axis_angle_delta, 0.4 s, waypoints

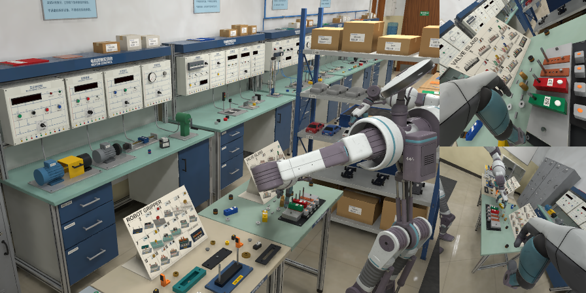R 598 -401 384, 0 0 -100, 17 99 0, 22, tips 24 29 133, 25 88 135, 9 54 92. L 508 271 95, 5 14 -99, -95 33 0, 65, tips 21 0 153, 21 -116 154, 9 -54 93. Base. Camera -1105 1653 1169, 81 -49 -34, -52 -86 0

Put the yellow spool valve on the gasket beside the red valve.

right position: 0.0 0.0 0.0; gripper: 2.2; thumb: 0.0 0.0 0.0; index: 0.0 0.0 0.0; middle: 0.0 -0.1 0.0
left position: 1.7 10.3 -3.2; rotation: 0.18 -0.09 -0.98 19.9; gripper: 6.7; thumb: 0.0 0.2 0.0; index: 0.0 -0.1 0.0; middle: 0.0 0.0 0.0
base: 0.0 0.0 0.0
